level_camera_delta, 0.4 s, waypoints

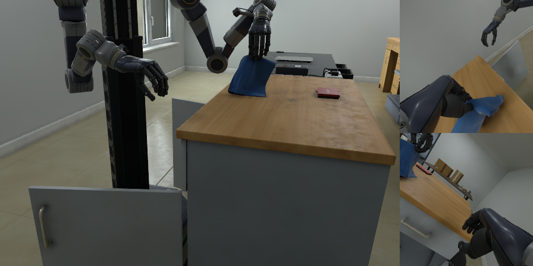R -121 235 963, 43 89 -14, 85 -45 -27, 26, tips 15 26 125, 21 68 126, 4 67 126, -12 68 121, -28 70 109. L 194 161 1239, -5 98 -19, 25 20 95, 0, tips 15 -36 126, 22 -52 126, 3 -50 127, -12 -47 122, -27 -48 109. Camera 1151, 0 35 94, 100 -1 0

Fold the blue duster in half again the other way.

R500500500500500500499t500500500i500501500l500499500 L500472488506501499500t501486496i499507498m501506497r500500500l500500500
